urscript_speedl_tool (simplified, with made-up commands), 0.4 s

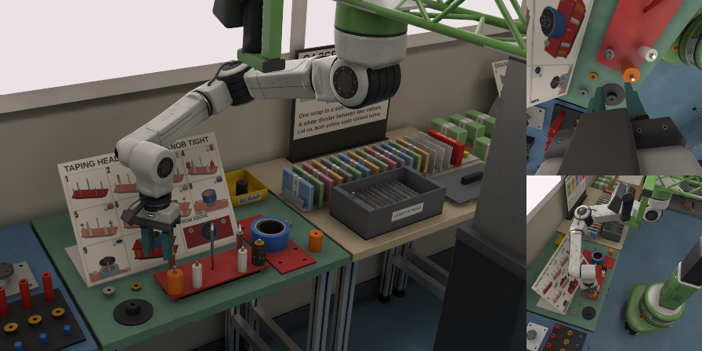R -211 809 1188, 0 100 0, 94 0 -34, 37. Base. Camera 931, 2 46 89, 100 -4 0

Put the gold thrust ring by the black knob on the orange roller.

speedl(in_tool([-0.011, -0.135, 0.182, 0.00, 0.00, 0.00]), a=5)
rq_move(153)
set_base([0.000, 0.000, 0.000])
